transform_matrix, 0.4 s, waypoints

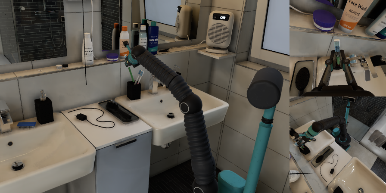R 78 -671 250, -27 -82 -51, -94 10 34, 10. Camera 962 659 749, -56 -73 -41, -81 59 4
matrix: 0.225 -0.936 -0.271 0.078 -0.569 0.099 -0.816 -0.671 0.791 0.338 -0.510 0.250; gripper: 0.010

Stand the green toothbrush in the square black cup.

matrix: 0.225 -0.934 -0.277 0.072 -0.571 0.104 -0.815 -0.676 0.790 0.342 -0.510 0.248; gripper: 0.006
